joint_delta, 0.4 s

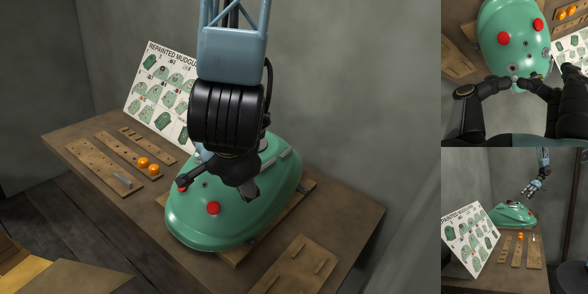R joints 25 58 -15 128 -65 -50 -41, 550 -203 228, 52 30 -80, 17 88 44, 7, tips 0 -17 158, 30 99 175, 0 14 160, -30 100 174. Torso joints 793. Base. Camera 148 -490 626, 64 52 -57, 66 -74 7

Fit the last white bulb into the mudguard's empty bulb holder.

R496510502485504503493493t500505497i500500500m500493496r500500500 T499
